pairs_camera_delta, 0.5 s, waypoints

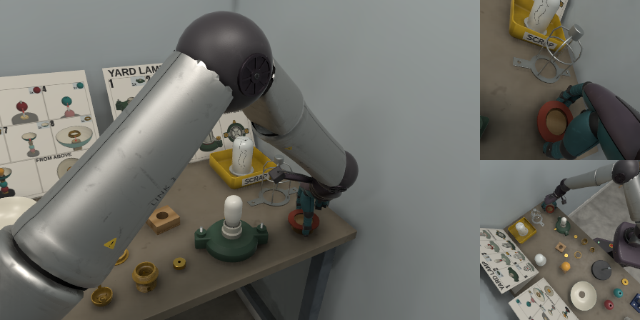R 151 138 838, -6 86 50, 7 -50 86, 68, tips 15 6 125, 24 90 126, 7 90 126, -10 41 59, -21 41 53. Camera 558, 6 -86 -50

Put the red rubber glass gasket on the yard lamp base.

position x=+1 y=-20 z=-12 grip=-15 thumb thumb_x=+0 thumb_y=+8 thumb_z=+0 index index_x=+0 index_y=-4 index_z=+0 middle middle_x=+0 middle_y=-3 middle_z=+0 ring ring_x=+0 ring_y=+0 ring_z=-1 little little_x=+0 little_y=+1 little_z=-1
